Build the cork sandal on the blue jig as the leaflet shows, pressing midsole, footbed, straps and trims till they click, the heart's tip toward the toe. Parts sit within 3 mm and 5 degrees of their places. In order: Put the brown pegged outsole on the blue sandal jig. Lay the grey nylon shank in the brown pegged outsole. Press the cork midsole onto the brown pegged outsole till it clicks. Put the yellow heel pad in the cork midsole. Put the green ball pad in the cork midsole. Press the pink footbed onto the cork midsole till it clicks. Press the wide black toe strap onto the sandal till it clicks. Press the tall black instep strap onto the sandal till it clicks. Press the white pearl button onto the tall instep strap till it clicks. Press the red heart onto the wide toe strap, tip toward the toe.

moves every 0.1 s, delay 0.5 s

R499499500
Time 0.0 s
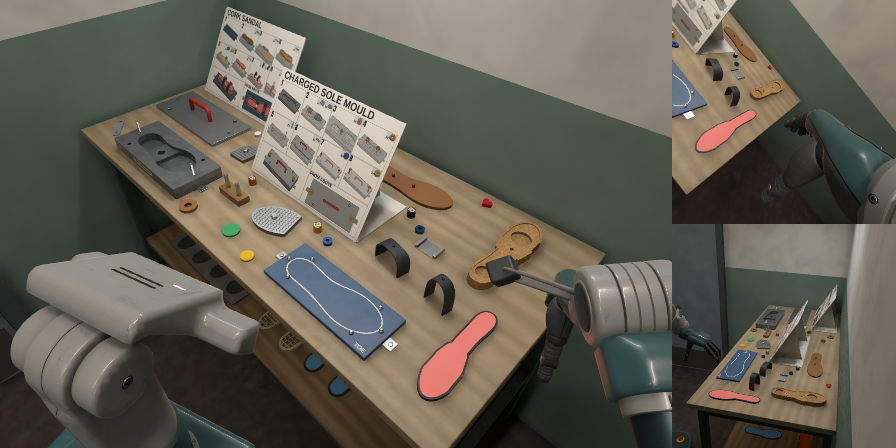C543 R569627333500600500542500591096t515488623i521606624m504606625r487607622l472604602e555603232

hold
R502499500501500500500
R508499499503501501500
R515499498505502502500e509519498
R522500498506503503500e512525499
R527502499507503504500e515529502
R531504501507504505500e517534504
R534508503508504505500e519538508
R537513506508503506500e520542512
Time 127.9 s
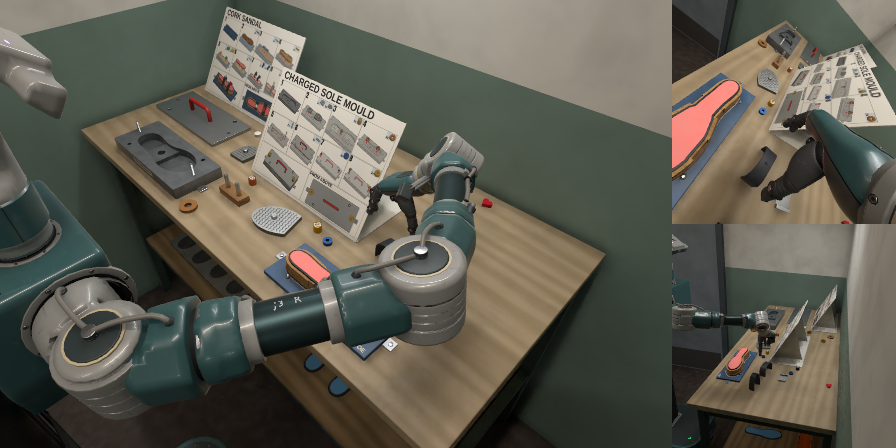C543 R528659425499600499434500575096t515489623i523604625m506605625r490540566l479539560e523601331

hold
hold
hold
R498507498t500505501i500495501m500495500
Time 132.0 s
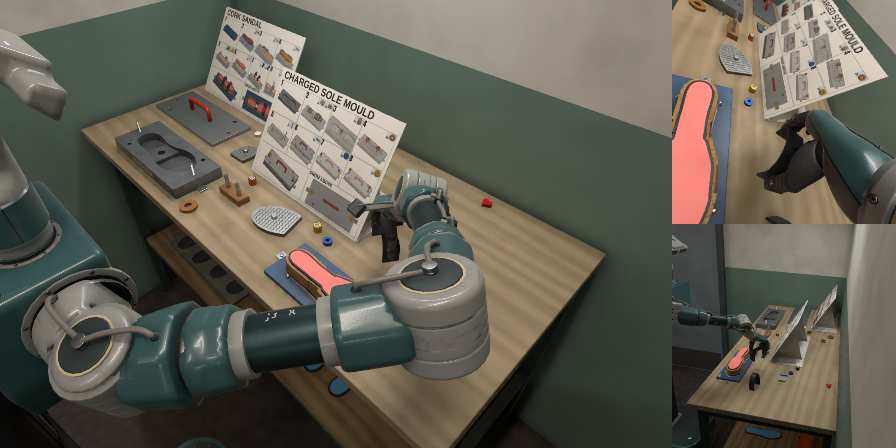C543 R523665418500600500477500597077t515502625i523594626m506594625r490542556l478541551e524593317

R486499484500520500500e502513482
R486499484500520500500e502514485
R486500484500520500500
R487500484500520500500
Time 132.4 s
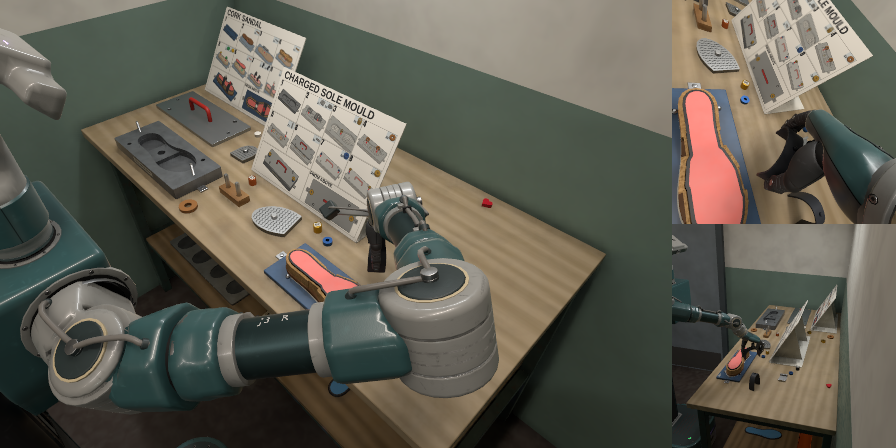C543 R518665410500600499507501600077t515502625i523594626m506594625r490543556l478541551e523587310

R487500484499520500500
R486500483499519500500
R486502484500519500500
R489509486500516500500t500535496i499482500l500501500
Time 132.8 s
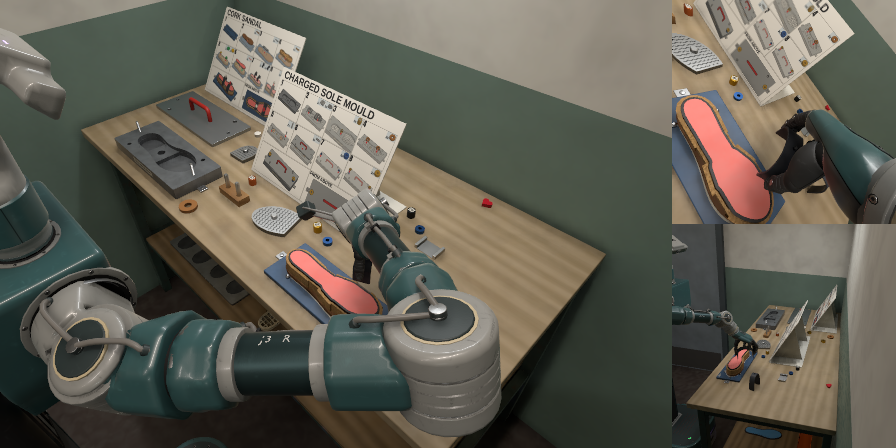C543 R513665404500600500531500595077t515502625i523594626m506594625r490543556l478541551e523591303

R491516490500512500500
R494516495499506500500e502505507
R497511498e501502504
R499505500
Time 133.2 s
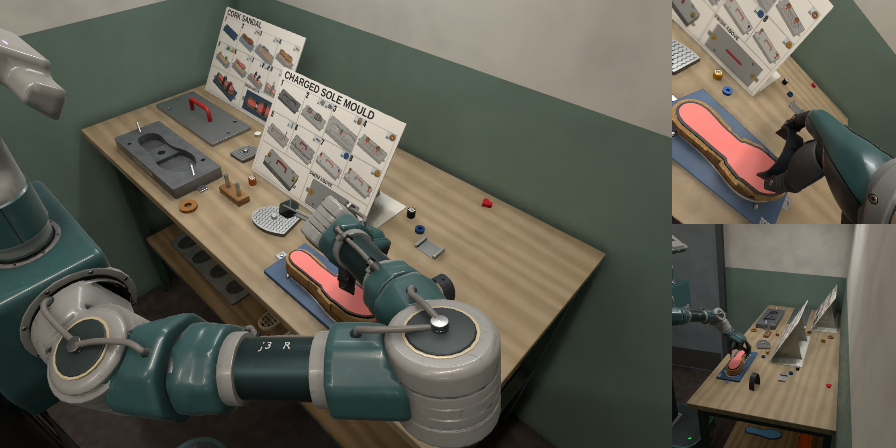C543 R508665396500600500559501581077t515502625i523594626m506594625r490543556l478541551e523593302

hold
hold
hold
R498501501
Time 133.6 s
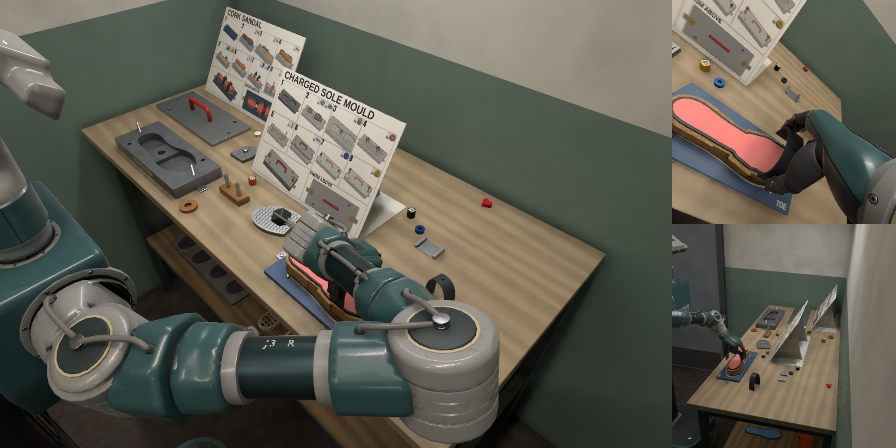C543 R506671393499600500570501572077t514501625i523593626m506593625r490543556l478542551e524595304

R498503501
R497505501499500500500
R497506501
R498506501t503536497i499484501m500481498
R499506500
R499505500
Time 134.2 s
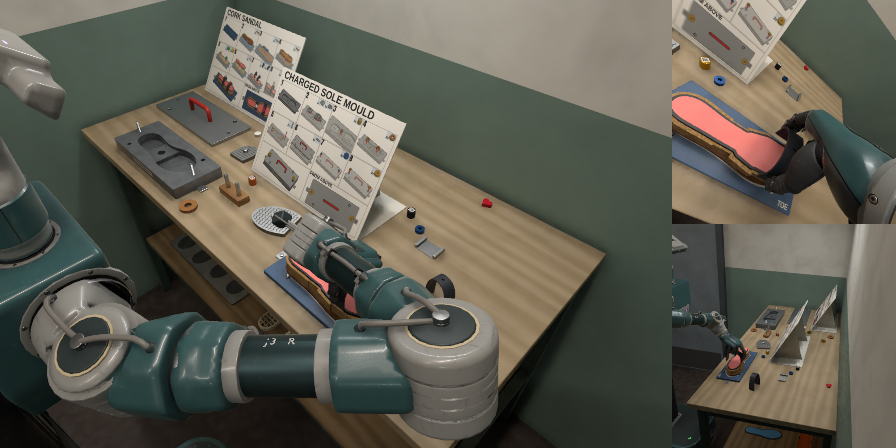C543 R506672393499600499570501572077t514501625i523593626m506593625r490543556l478542551e524595305

R498505500
R498506500
R498506500
R498507500
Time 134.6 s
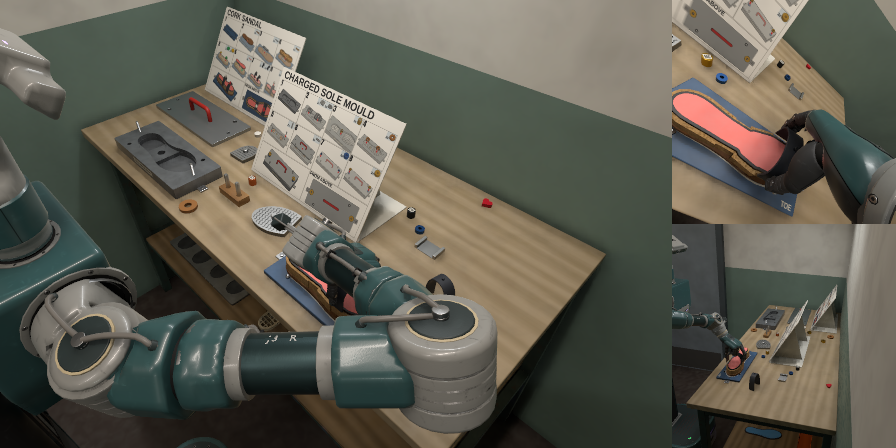C543 R505674393499600498569502572077t514501625i523593626m506593625r490543556l478542551e524596306

R499506500
R498506500
R498506500
R499505500
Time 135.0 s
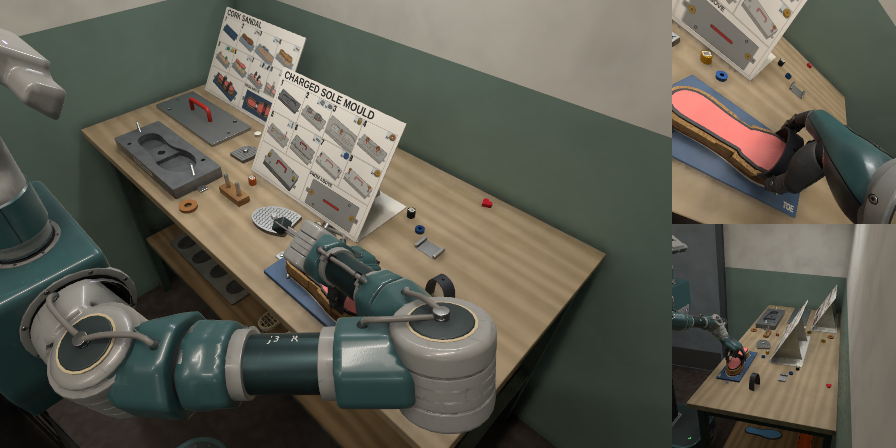C543 R505676393499600499570501572077t515502625i523594626m506593625r490543556l478542551e525598307

R499505500
R499505500
R498506500e500500503
R498507500e500502503
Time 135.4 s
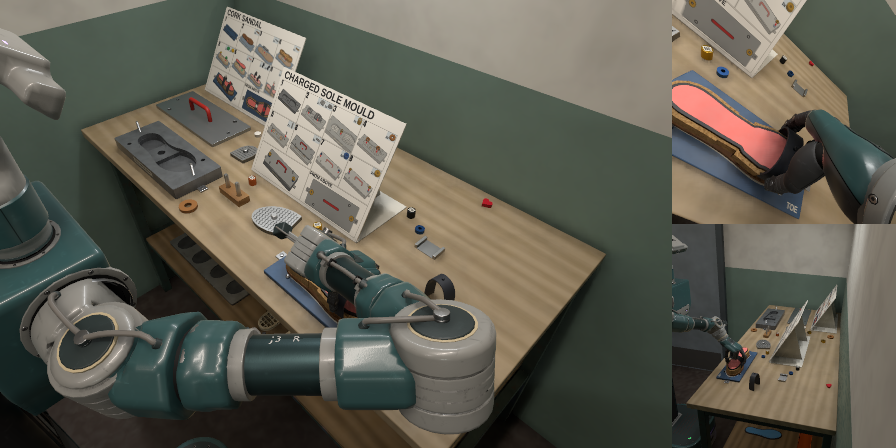C543 R505679393499600498569502572077t515502625i523594626m506593625r490543556l478542551e525599307

R499499500e500500497
R499499500e500502496
hold
hold
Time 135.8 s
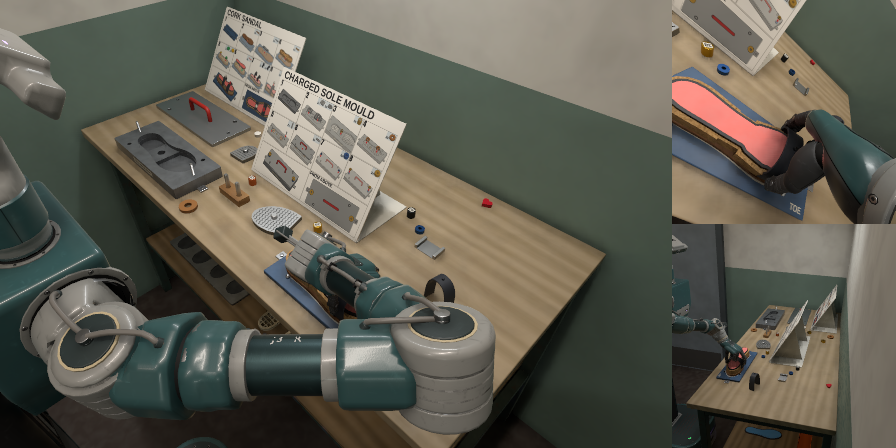C543 R505681393499600499569501572077t515502625i523594626m506593625r490543556l478542551e525601308

hold
hold
R498501501t502529499i500487501m500485499
R498502501t501511501i500495501m500494500
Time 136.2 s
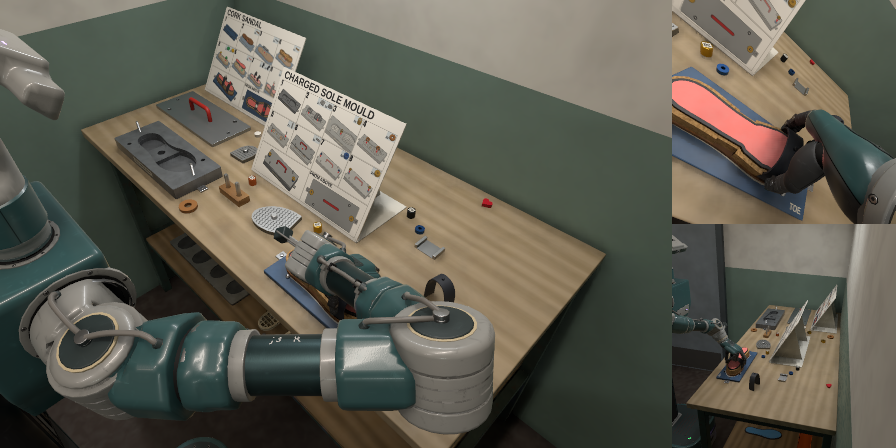C543 R506681393499600499570501572077t515502625i523593626m506593625r490543556l478542551e525600308

R498501501t500499500i500501500m500501500
R498498500
R498488500t500499500i500502500m500502500
R498474500t501499500i500502500m500502500
R499458500t501495500i500503500m500506500r500500501l500500501
R501450500500498500500t501496500i500504500m500504500r500498504l501498503e494476483
R509454501500492500500t500496500i500504500m500504500r500499503l501497504e493480476
R516466503500485500500t500499500i500501500m500501500r500498506l500499504e493489474
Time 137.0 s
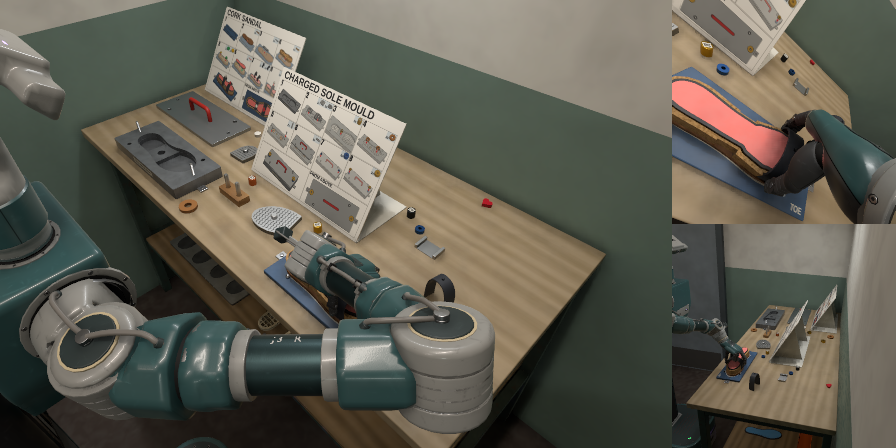C543 R505681393499600499570501572081t514499625i523595626m506595625r490543556l478542551e525601308

R522482502500481500500l500500502e494499474
R524493502500480500500t500501500i500500499m500498500r500499506l501499505
R523499502500480500500t500502500i500501499l501499504
R523499503500480500500t500508501i500498500m500495500r500500501l501500501
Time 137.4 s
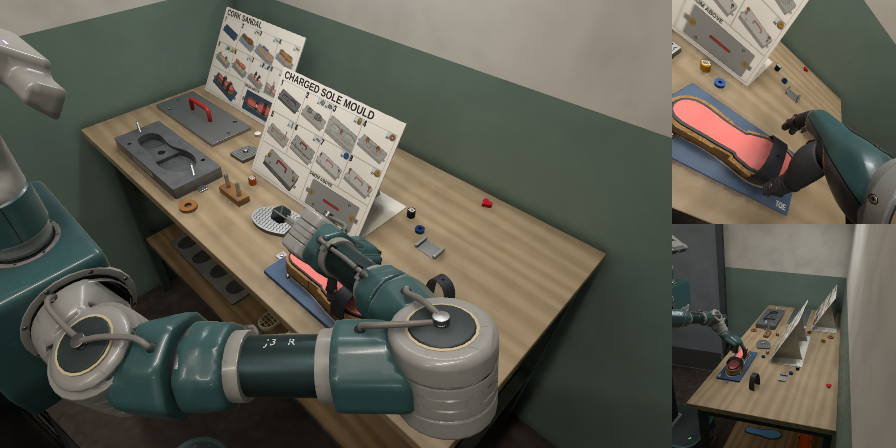C543 R506667393500600499569501572090t515495625i523599626m506600625r490542557l478542552e524594304

R522500502500479499500t500501500i500499500m500499500r500500501l500500501
R523500502501479499500t500506501i500495501m500496500r500500499l500500499
R523500502501480500500t500498499i500499500m501500500r500500501l500500501
R523500502500480500500t500501500m500498500
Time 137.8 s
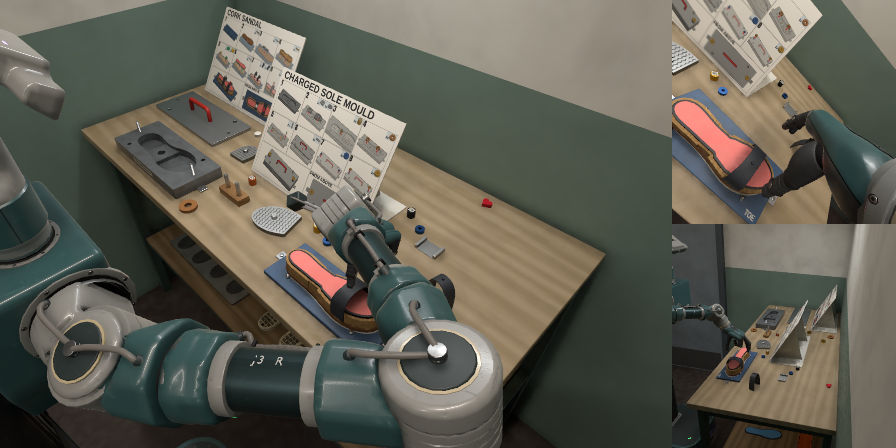C543 R514658394500600498550502587091t515494625i523600626m506600625r490540564l478540557e521592294

R522499502500479499500t500506500i500497500m500496500r500500498l500500499
R522500502500479499500t500499500i500499500m500499500r499500500l501500500
R522500502501480500500t500503500i500499500m500498500r500500499
R522500502500480500500t500498499m500501500r500500501l500500501
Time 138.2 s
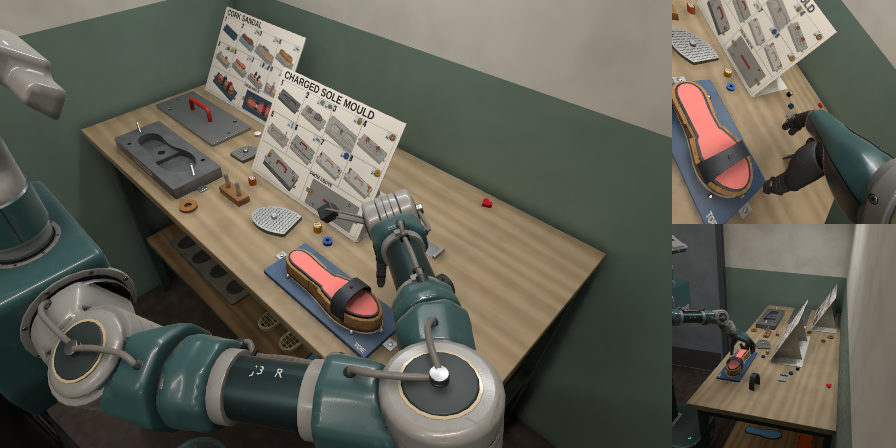C543 R524658395500600499523501597084t515498625i523598626m506597625r490540566l479539559e521594291

R522499502500479500500t500501500m500498500
R522499503500479500500t500506500i500496500m500495500r500500499l500500499e505506523
R522502503500480500500t500500499i500497500m500499500r500500501l501500500
R521506502500481499500t500503500i500499500m500498500r500501500
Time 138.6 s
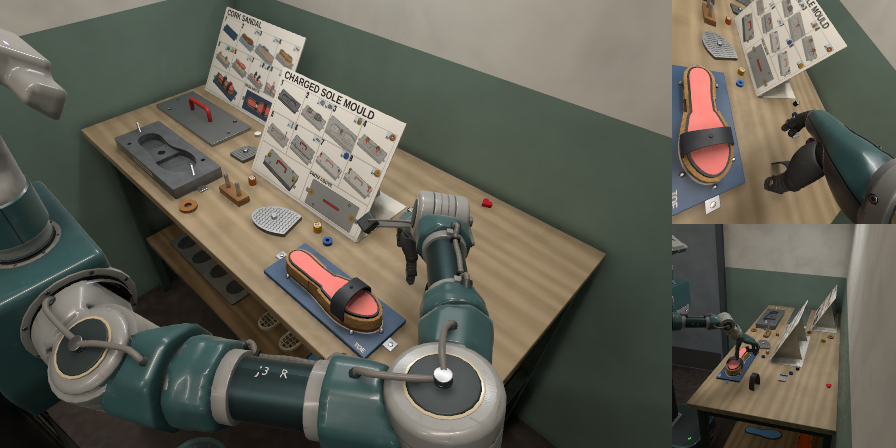C543 R534658397501600499495501600077t515502625i523595626m506593625r490540565l479539559e522597293

R517516501500484499500t500497500i501500500m500502500r500500501l500500501
R511524501500488500500t500498500
R505521500500494500500
R501512500
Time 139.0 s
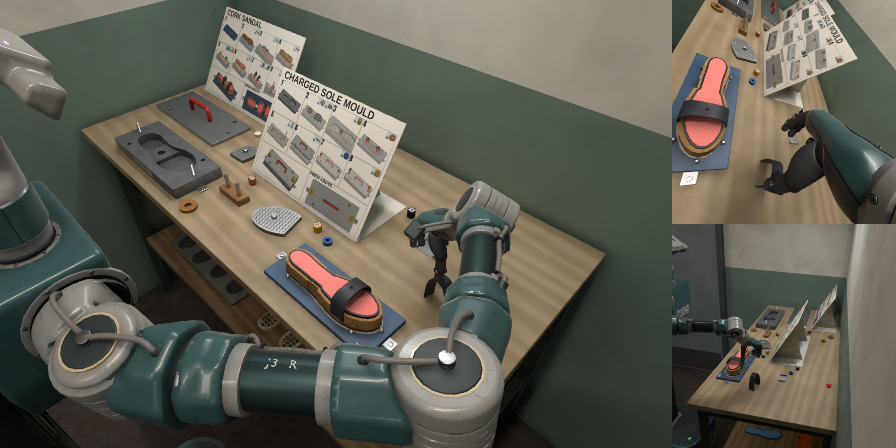C543 R543658398500600499467500594076t515502625i523595626m506592625r490540566l478539559e524600301

R499504500
R498502500
hold
hold
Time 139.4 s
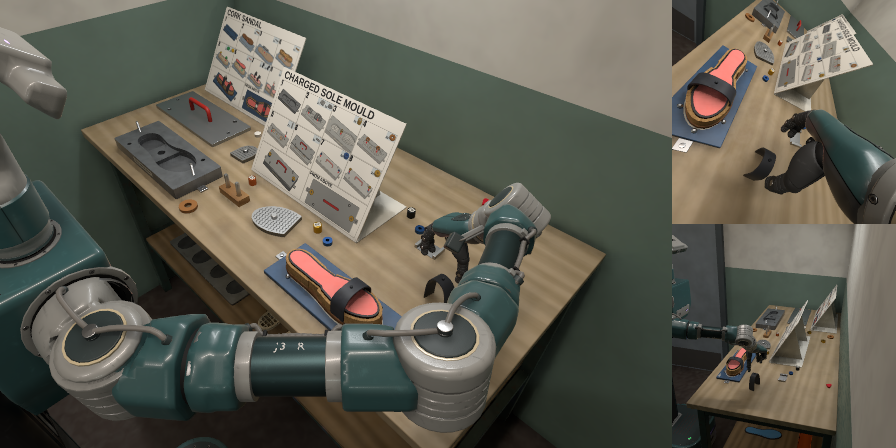C543 R551664399500600500446500584075t515502625i524593626m506592625r490540566l479539560e526605310

hold
R498509499t500501500i500501500
R497519499t500507500i499498500m500497500r500500499l501500499e500506504
R498529499t500502500i500499500m500498500r500500499l501500500
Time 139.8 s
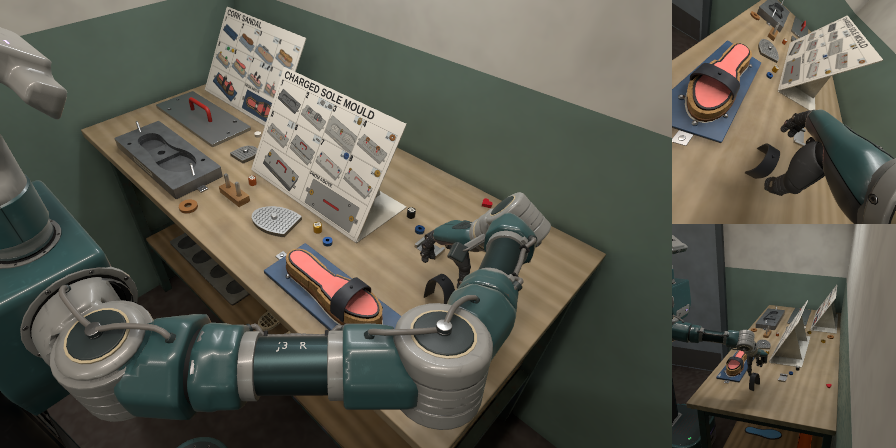C543 R552667399500600500445500584076t515501624i524593626m506592625r490540566l478539560e526607312

R498530500t500504500i500497500m500495500r500501500
R498529499t500501500i500497500r500500501
R498522499
R498512499i500501500
Rt500506500i500499500m500497500r500500498l500500499
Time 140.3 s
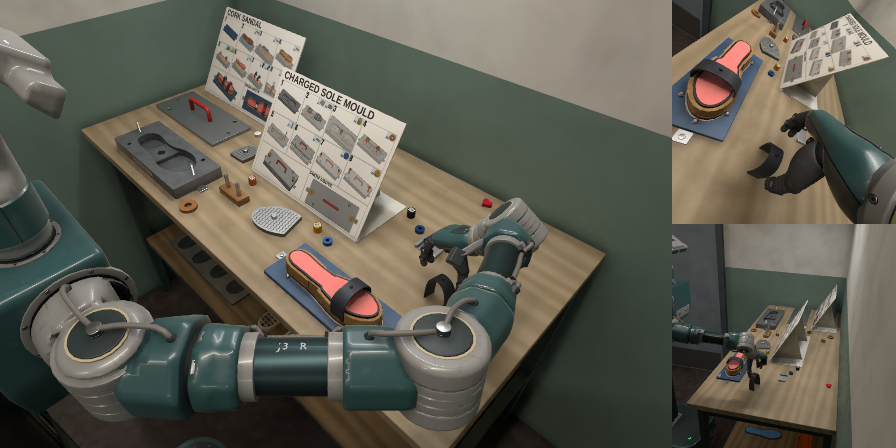C543 R551671399500600500445500584074t515503624i524593626m506592625r490540566l479539560e526608312

Rt500501500m500499500r500500499l499500500
Rt500503500i500499500m500498500l500500499
Rt501514499i499493500m500492499r500500499l500500499
Rt500504500i500497500m500495500r500500501l501500500
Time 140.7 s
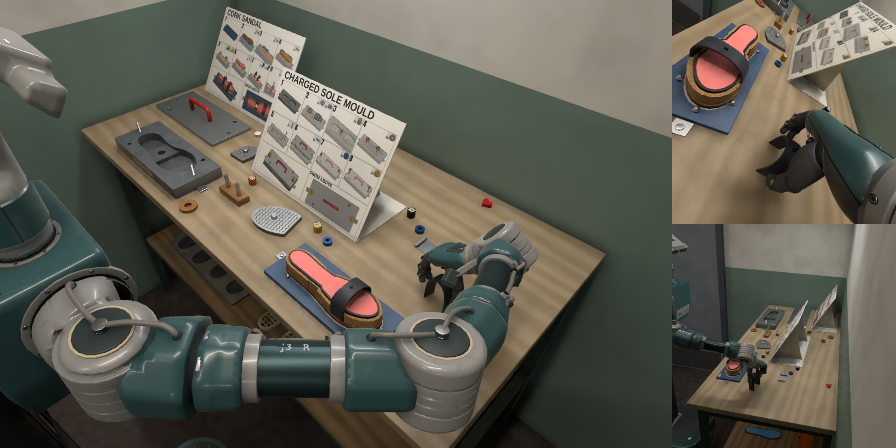C543 R551683399500600500445500584067t515506624i524589626m506587625r490540566l479539560e526613313

Rt500499500i500497500m500500501l500500501
Ri500496500
hold
Rm500500499
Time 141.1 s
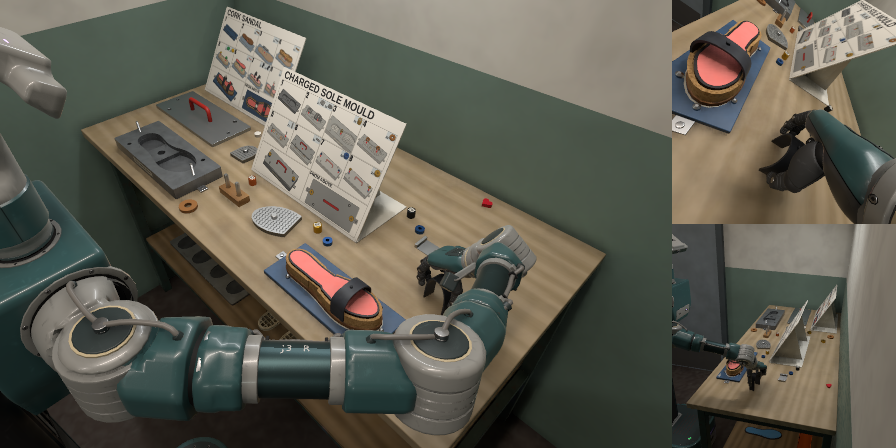C543 R551684399500600500445500584063t515509624i524588626m506585625r490540565l478539559e526614313

Rt500508500m500495499r500500499
Rt501522497i500492499m500489498r500500497l501500498
Rt502534493i499485498m500484497
Rt503534492i499483498m499484496r500500497l501500497
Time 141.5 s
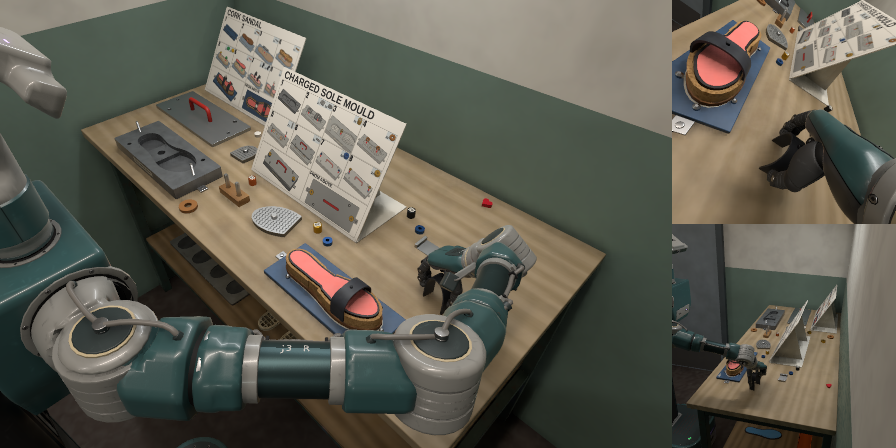C543 R551684399500600500445500584057t515511624i523584626m506584626r490540566l479539560e526614313

R498497500t503535491i499481497m499481495r500500497l501500497
R498487500r500500497
R498473501r500500497l500500498
R499457501r500500497l500500498
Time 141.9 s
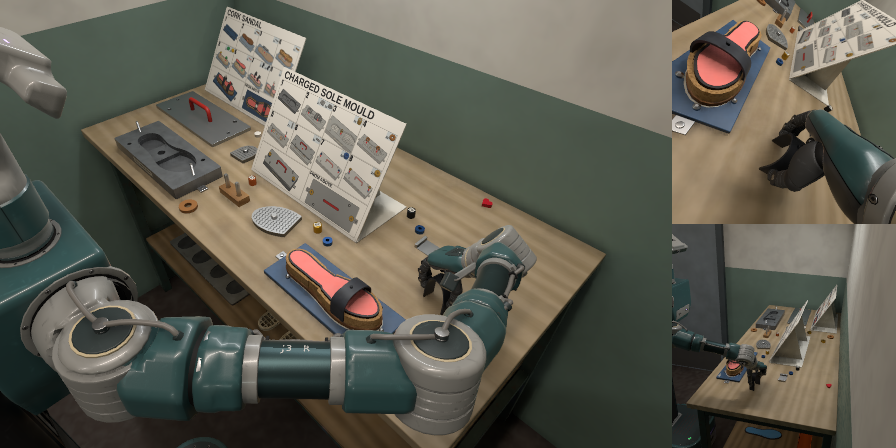C543 R551684398500600500445500584053t515514624i524582626m506581625r490540564l479539559e526614313

R498447500500501500500e500476497
R494442501500503500500r500501498l500501498e499472494
R488444502500507500500e497473488
R478458503500512500500
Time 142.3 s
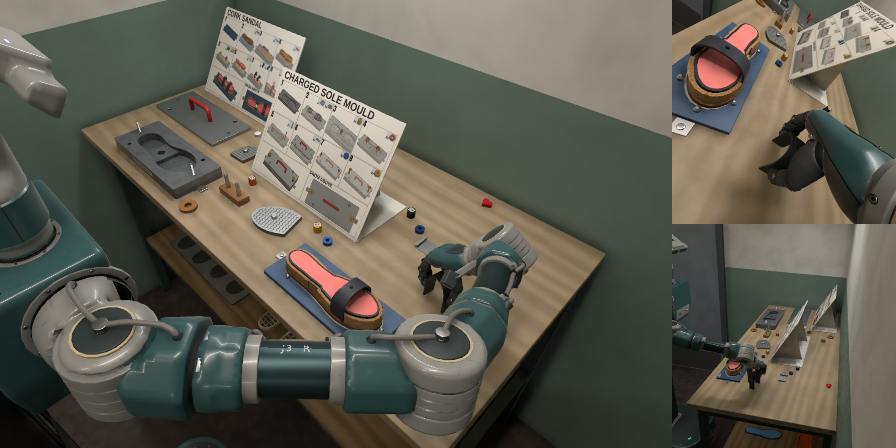C543 R551681399500600500445500584052t515514625i524581626m506581625r490540561l479539555e526613313

R471475504499517500500r499501498l500501499
R467489504499520500500
R467496505500521500500
R466499505501520500500r500502499l500501499
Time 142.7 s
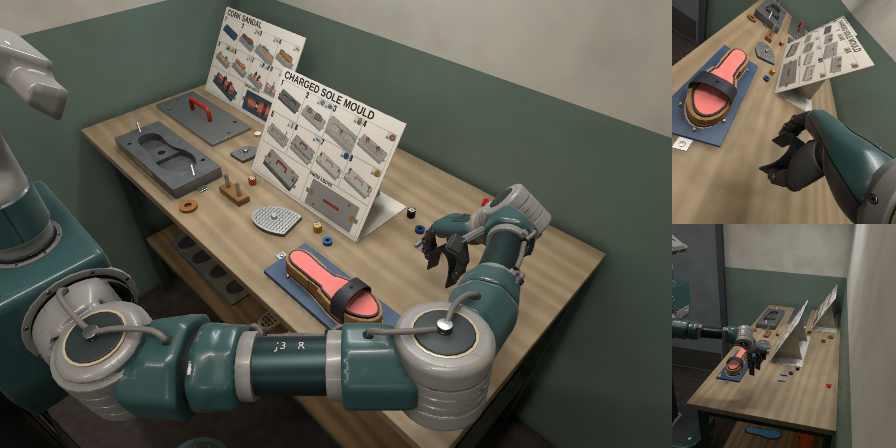C543 R551663399500600500447500585052t515514625i524581626m506581625r491540559l479539553e525604310

R466499505501520501500
R466499505500520501500e496485495
R467499505500521500500e496483500
R467499506500521500500e496482503
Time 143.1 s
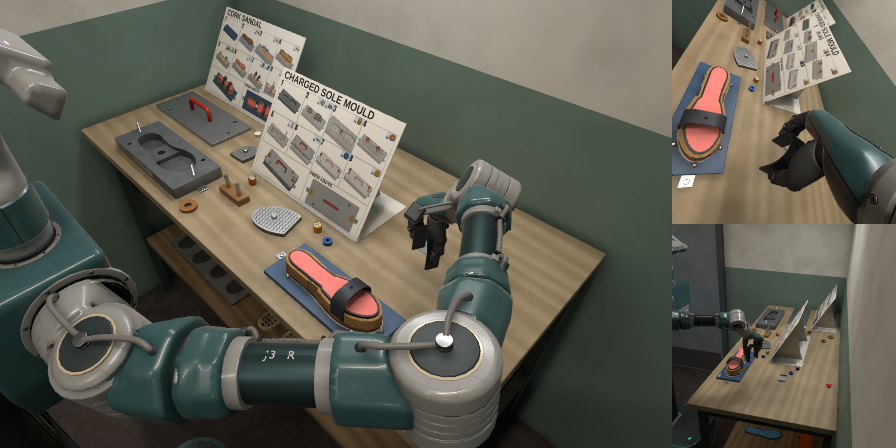C543 R541651400501600499466501594052t515514625i524581626m506581625r490541557l478541552e524597302

R466499505500521500500
R466499505500521500500
R466499505500521500500
R467500505500521501500
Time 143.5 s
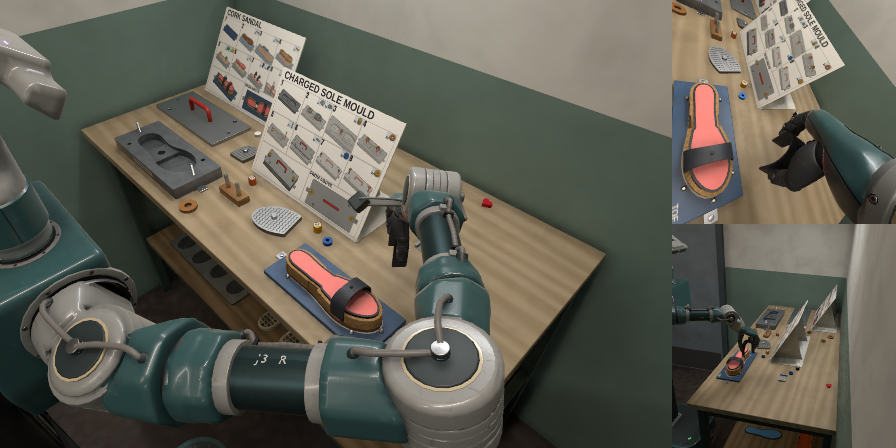C543 R526651402500600499497501600052t515514625i524581626m506581625r490543556l478542551e522592297

R467499505500521501500
R467500505500521500500
R467503506500520500500e497486535
R468516505500519500500e498492541
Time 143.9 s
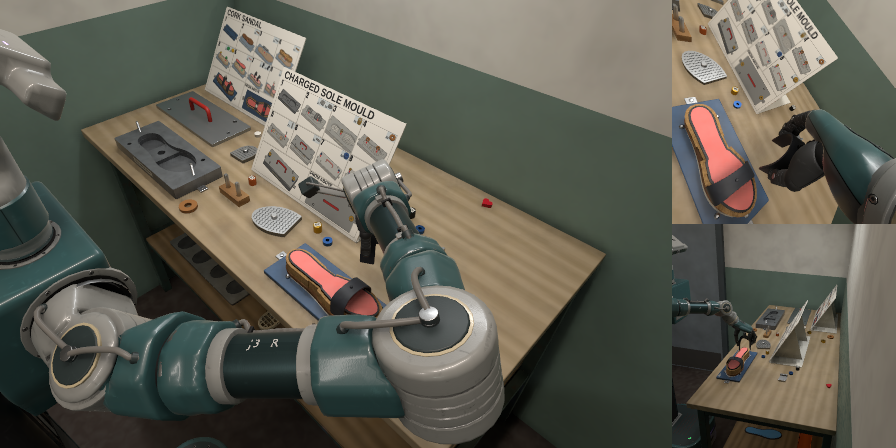C543 R513651403500600499526501596052t515514625i524581626m506581625r490543556l478542551e521585299

R472530504499517500500e500503543
R481540502499511500500e503515536
R491540501500505500500e504520524
R497529499e504516512
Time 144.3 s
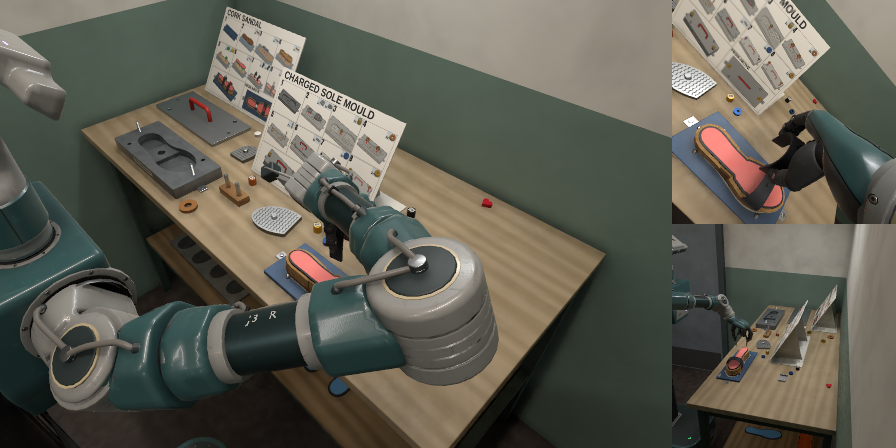C543 R500651405500600499553501585052t515514625i524581626m506581625r490543556l478542551e520580309

R498515499
R498505500
R498502501
R499500501500501500500
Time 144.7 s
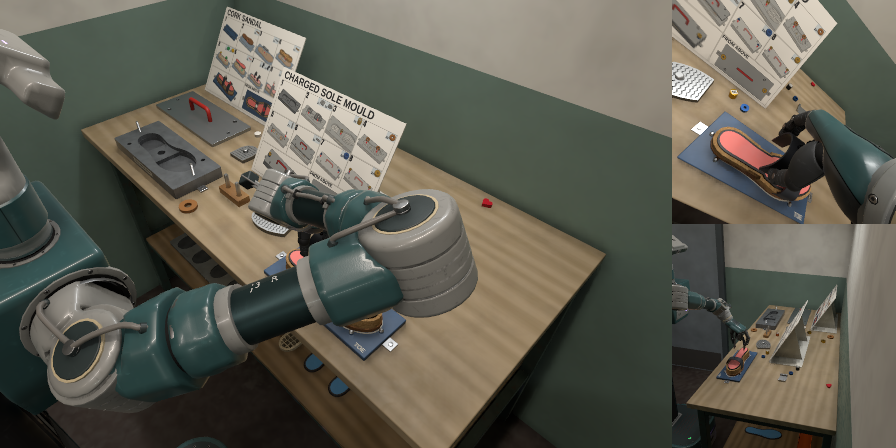C543 R491663406499600499568501573052t515514625i524581626m506581625r490543556l478542551e520580326

hold
hold
hold
R499501500
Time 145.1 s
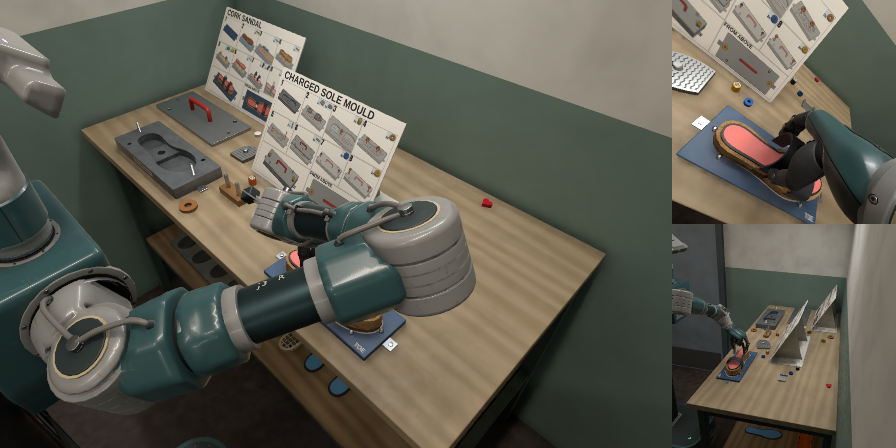C543 R491670406499600499569501573052t515514625i524581626m506581625r490543556l478542551e521585329

R499502500499500500500
R499504500
R499505500
R498506499
R498506499
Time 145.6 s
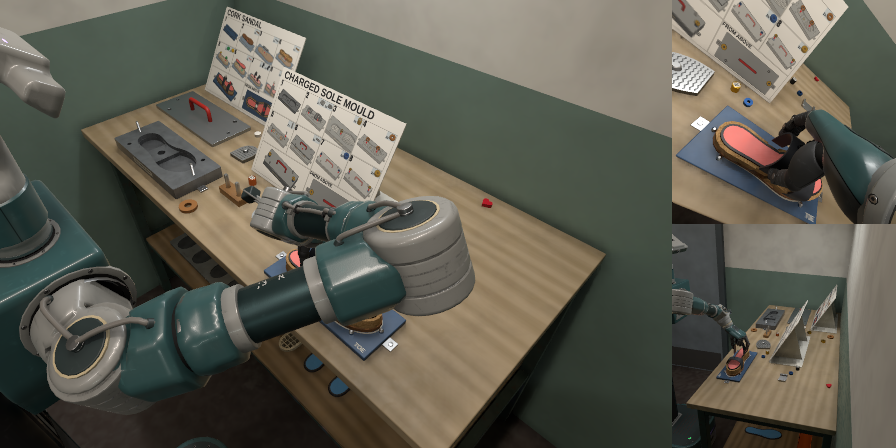C543 R491670406499600499569501572052t515514625i524581626m506581625r490543556l478542551e521585329

R498506500
R499506500500500499500
R499506500
R499506500
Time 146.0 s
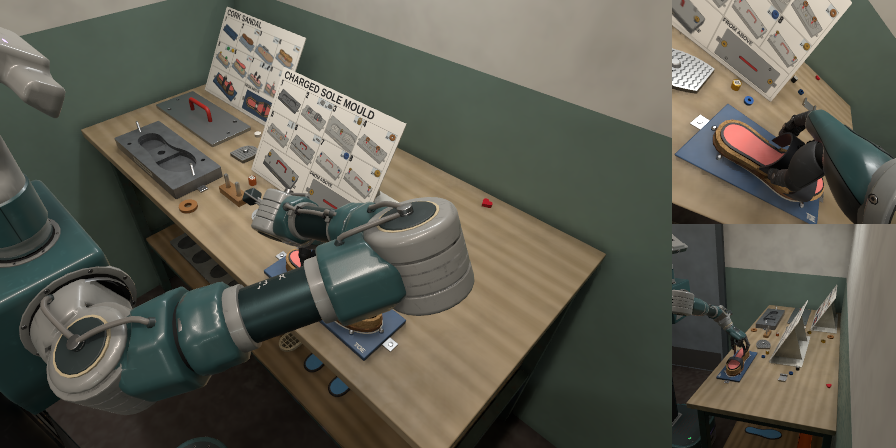C543 R491671406499600498569502572052t515514625i524581626m506581625r490543556l478542551e521586330

R499505500
R499505500
R499505500
R498506500
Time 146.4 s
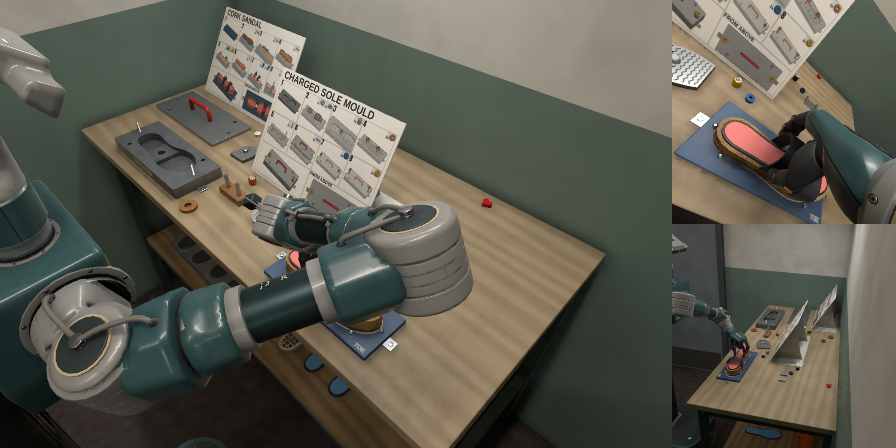C543 R491674406499600498569502572052t515514625i524581626m506581625r490543556l478542551e521588331

R498506500
R499506500
R499506500e500501502
R499506500
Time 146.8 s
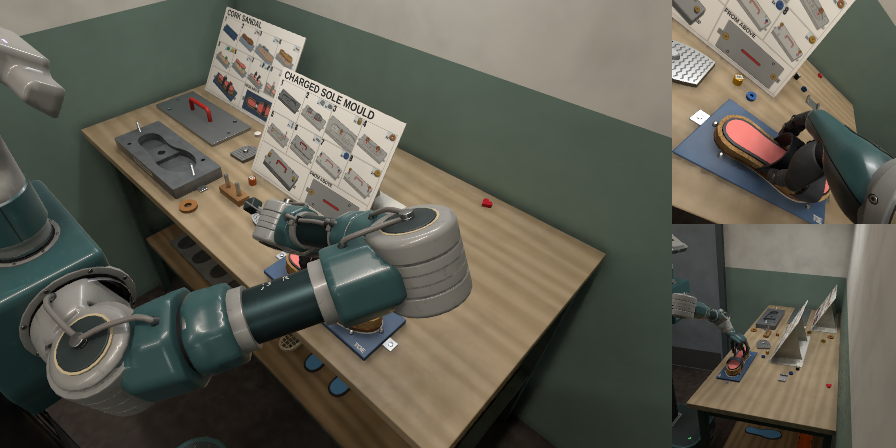C543 R491676406499600498569502572052t515514625i524581626m506581625r490543556l478542551e521589332

R499500500
hold
hold
hold
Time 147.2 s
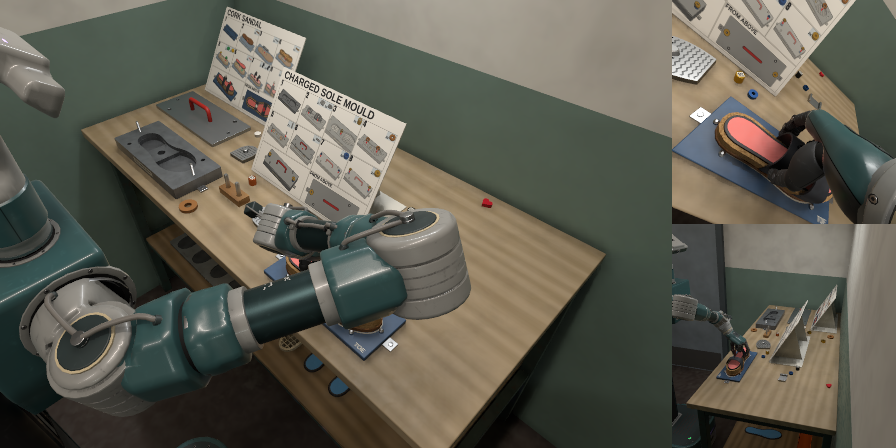C543 R491679406499600498569502572052t515514625i524581625m506581625r490543556l478542551e522591332

hold
hold
hold
R499500499
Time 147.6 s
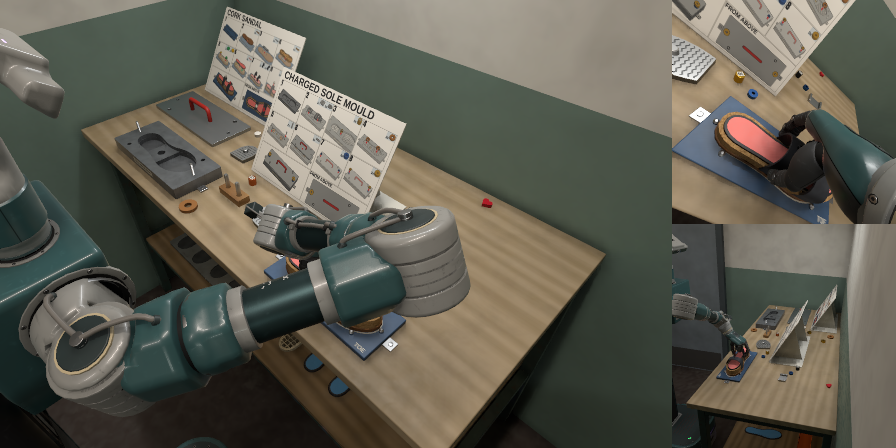C543 R491679406500600498569501572052t515514625i524580625m506580625r490543556l478542551e521591333

R499499498
R499500498
R499501499t502528494i498486498m500487497
Rt500510499i499495500m500495499
R498502499t500499500i500501500m500501500
Rt500499500i500501500
Rt500498500i500502500m500501500
Rt500498500i500502500m500502500
Rt500494500i500505500m500505500r500499501l500499501
Rt500492500i500508500m500510500r500499502l500500503
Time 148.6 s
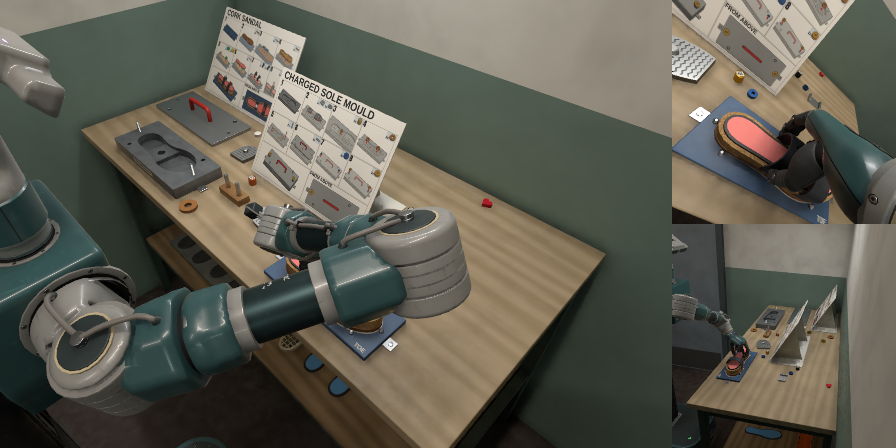C543 R491679406500600499569501572053t516513625i524581625m507581625r490543556l478542551e521591332

Ri500506500m500507500r500498506l500499504
Rt499497500i500501500m500502500r500499504l501497504
Rt499500500m500498500l501498505
R499498500r500498503
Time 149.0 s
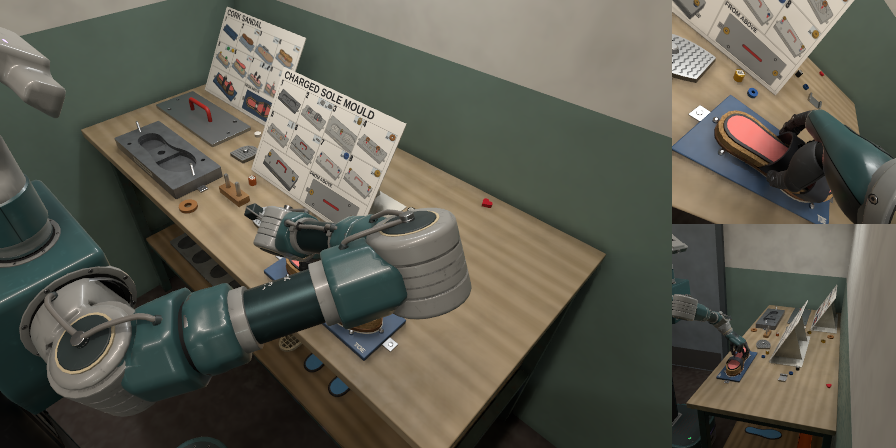C543 R491679406499600498569502572058t516511625i524584626m507583625r490543556l478542551e522591332

R499496500t500501500r500498503
R499486500r500499503l500500502
R499475500
R498462500r500501501
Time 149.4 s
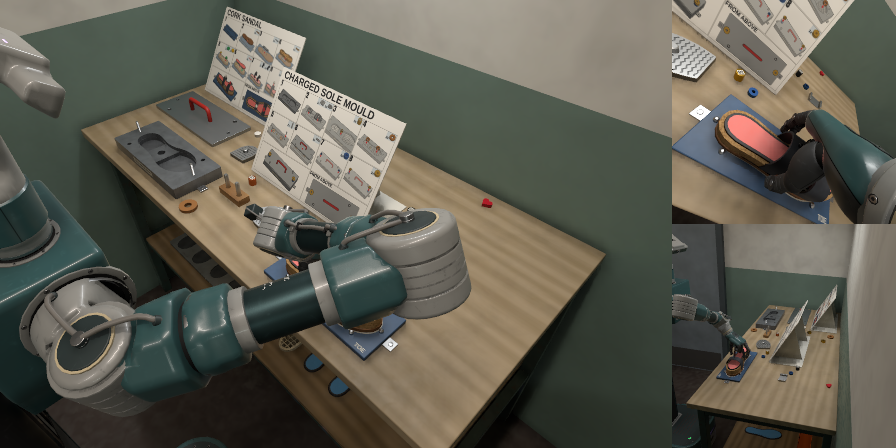C543 R491679405499600498569502572073t515503625i524591626m507591625r490541561l478540555e522591332

R498455500r500501501
R498460501r500501501e494476487
R498472501500500499500r500500501
R499487500
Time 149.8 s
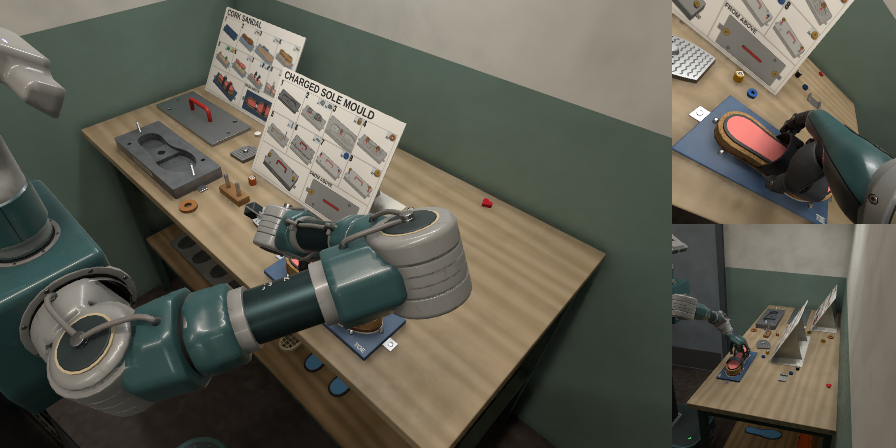C543 R491677405499600498569502572071t515504625i524589626m507590625r490539564l478539559e521590332

R499496500
hold
hold
R498499500
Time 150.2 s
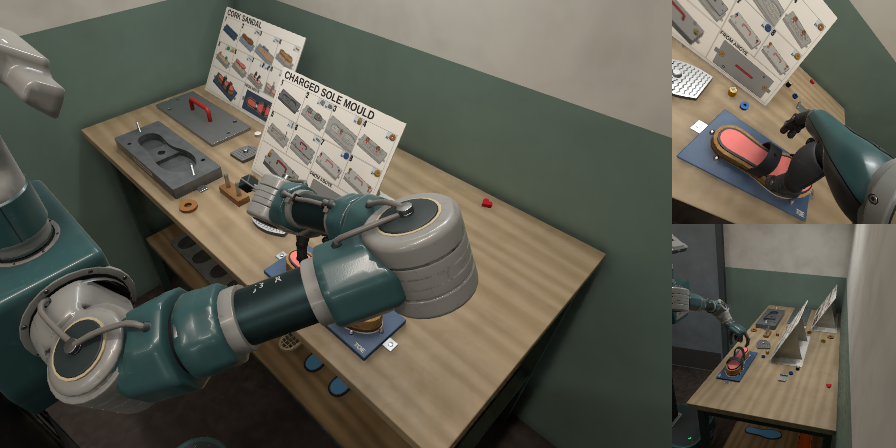C543 R491663405500600499569501572070t515504625i524589626m507590625r490540565l478539560e520581326

Rt500498500i499503500m499494499
Rt500493500i496508500m498475490
Rt500488499i494513499m499461472
Rt500487498i493513498m500464458
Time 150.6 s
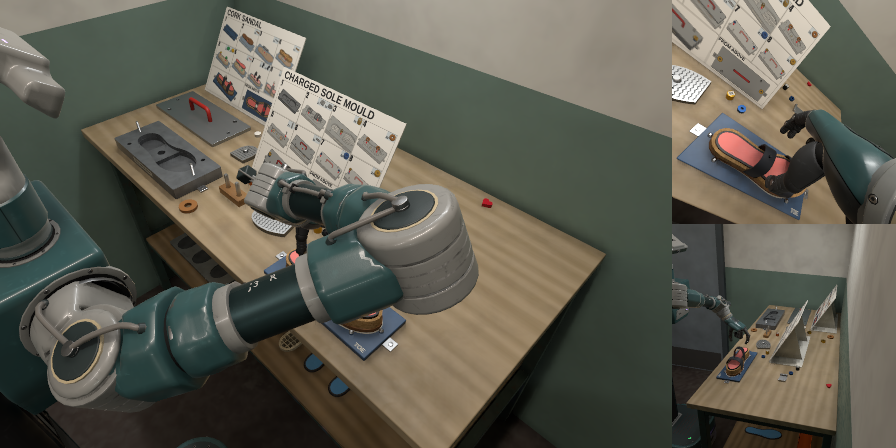C543 R491658406500600498569501572070t515504625i524589626m507590625r490540566l478539560e519579325

Rt500490498m502480466
hold
Ri499500500m500498493
Rm501500494
hold
